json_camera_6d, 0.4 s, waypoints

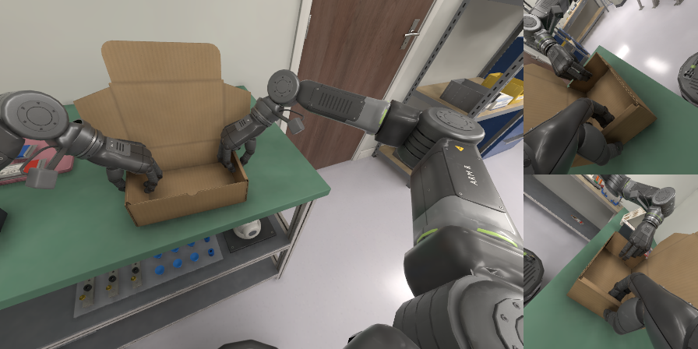R -66 -22 558, -14 70 70, -93 16 -34, 4, tips 14 39 122, 21 57 124, 5 57 124, -10 43 56, -22 42 51. L -279 29 493, -21 60 77, -93 13 -36, 20, tips 17 -24 124, 24 -60 124, 6 -59 123, -10 -43 59, -22 -42 52. Base. Head -32 38. Camera 444, 9 -69 -72
{"right": {"position": [-0.066, -0.022, 0.558], "rotation": [0.351, 0.696, -0.627, -0.926, 0.159, -0.342], "gripper": 0.004, "thumb": [0.014, 0.039, 0.122], "index": [0.021, 0.057, 0.124], "middle": [0.005, 0.057, 0.124], "ring": [-0.010, 0.043, 0.056], "little": [-0.022, 0.042, 0.051]}, "left": {"position": [-0.279, 0.029, 0.493], "rotation": [0.313, 0.788, -0.530, -0.926, 0.129, -0.356], "gripper": 0.020, "thumb": [0.017, -0.024, 0.124], "index": [0.024, -0.060, 0.124], "middle": [0.006, -0.059, 0.123], "ring": [-0.010, -0.043, 0.059], "little": [-0.022, -0.042, 0.052]}, "base": [0.000, 0.000, 0.000], "head": [-0.552, 0.663]}

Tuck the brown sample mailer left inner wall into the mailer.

{"right": {"position": [-0.064, -0.019, 0.562], "rotation": [0.351, 0.693, -0.629, -0.927, 0.165, -0.336], "gripper": 0.000, "thumb": [0.017, 0.063, 0.111], "index": [0.020, 0.042, 0.118], "middle": [0.005, 0.046, 0.118], "ring": [-0.010, 0.043, 0.056], "little": [-0.021, 0.042, 0.051]}, "left": {"position": [-0.283, 0.026, 0.488], "rotation": [0.304, 0.851, -0.429, -0.951, 0.241, -0.196], "gripper": 0.000, "thumb": [0.017, -0.050, 0.117], "index": [0.022, -0.053, 0.121], "middle": [0.006, -0.053, 0.120], "ring": [-0.010, -0.041, 0.062], "little": [-0.021, -0.040, 0.056]}, "base": [0.000, 0.000, 0.001], "head": [-0.552, 0.663]}
